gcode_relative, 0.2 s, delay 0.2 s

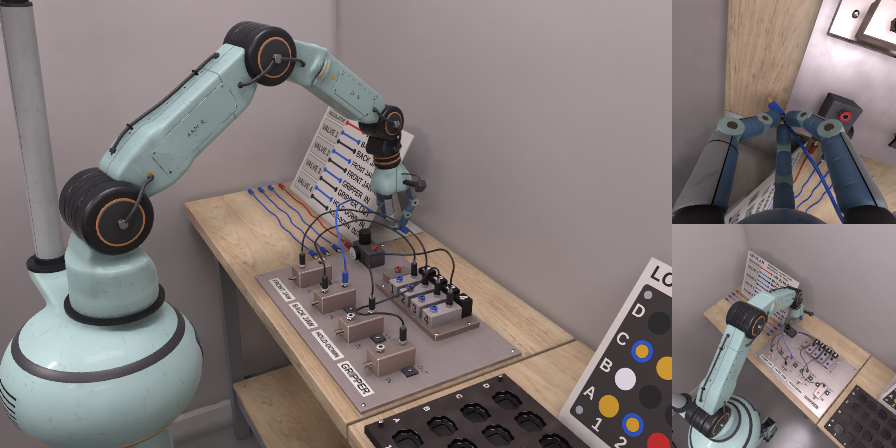R 643 22 85, 17 -4 -98, -90 39 -18, 8, tips 0 -14 146, 9 5 147, -10 5 147. Camera -279 -1015 755, 53 73 -44, 81 -59 -2

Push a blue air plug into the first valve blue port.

G91 G1 X-2.6 Y-3.5 Z17.5 A0.3 B0.3 C-3.8 S6.9
